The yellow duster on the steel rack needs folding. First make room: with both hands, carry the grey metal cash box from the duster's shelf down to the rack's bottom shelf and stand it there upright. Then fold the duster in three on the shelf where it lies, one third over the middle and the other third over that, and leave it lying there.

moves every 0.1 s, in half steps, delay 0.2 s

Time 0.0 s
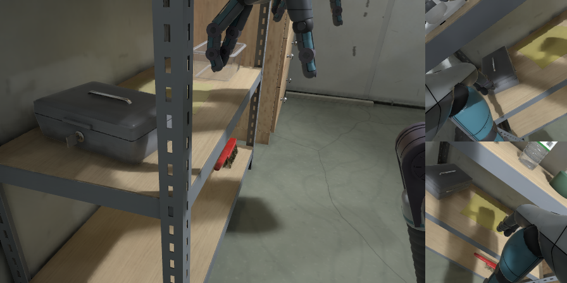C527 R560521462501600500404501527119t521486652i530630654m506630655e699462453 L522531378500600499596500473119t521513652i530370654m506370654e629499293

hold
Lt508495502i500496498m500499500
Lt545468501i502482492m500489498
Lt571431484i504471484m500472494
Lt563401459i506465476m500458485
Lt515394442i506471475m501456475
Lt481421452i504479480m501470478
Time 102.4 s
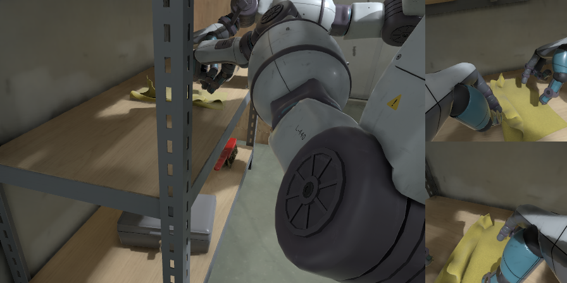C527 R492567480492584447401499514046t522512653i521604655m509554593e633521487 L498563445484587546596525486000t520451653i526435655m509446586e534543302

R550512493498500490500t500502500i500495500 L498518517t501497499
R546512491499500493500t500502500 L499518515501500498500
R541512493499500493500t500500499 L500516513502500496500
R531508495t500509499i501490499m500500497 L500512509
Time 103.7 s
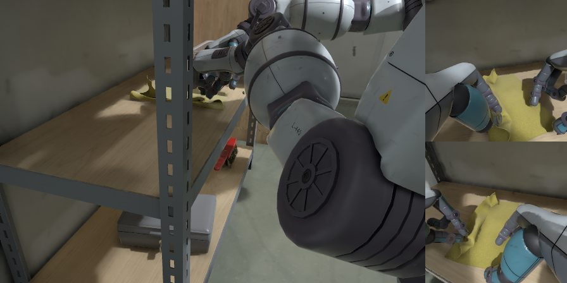C527 R509571478501584445401509512031t521523653i522593655m509555593e646515488 L498569452487587547597522487000t520450652i526434655m509446585e536543308

R500512500 L499514506
R500508500 Lt502488496i503515495
R500506500 L500504500t504478491i505525489m500500499
L500506500t505473489i505529486m500500497
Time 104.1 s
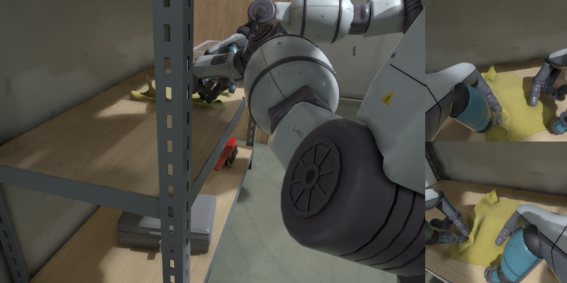C527 R509574478501584445401509512029t522524653i522592655m509555593e646516488 L498573453487587547597522487000t520450652i526434655m509446585e537544309

L500506500t505473489m500500496
R501504498i500502500 L500506500m500500496
Ri499502500 L499506497498500499500i506528487m500499497
L499504493496500498500m500499498
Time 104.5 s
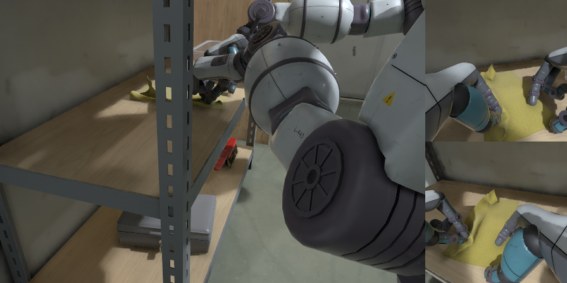C527 R509574478501584445401508512029t522524653i522591655m509555593e646517487 L498574453487587547597522487000t518449652i525437654m509446582e537544309

L499504488495500497500t507473489i506529486m500499498
L500504482493498497500
Ri499502500 L500504478491498496500
L501504474491498496500
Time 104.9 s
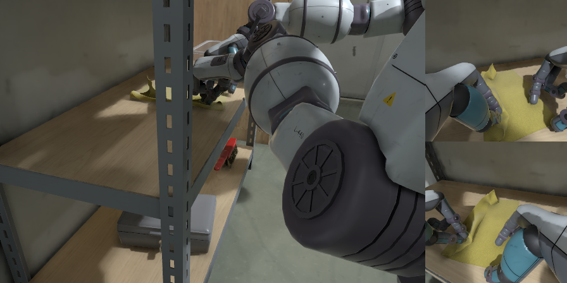C527 R509574478501584445401509512029t522524653i522591655m509555593e646517487 L498574452488588546597521487000t518449652i525437655m509445579e537544309

L500504473491498496500
Ri499503500 L500504473491498496500
L501504474489500495500
L501504474489500495500
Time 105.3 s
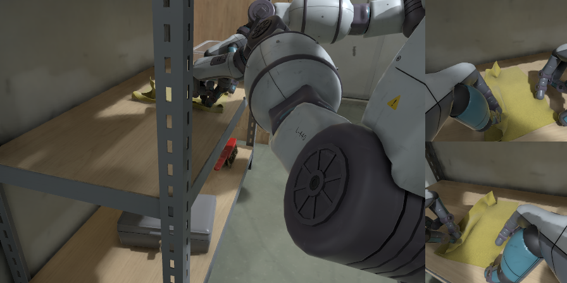C527 R509574478501584445401509512029t522524653i522592654m509555593e646517487 L498574447490591540598517487000t518449652i525437655m509444579e537544307

L501504474489498495500
L501506474491498496500
L501506476491500496500
L501504476492500494500
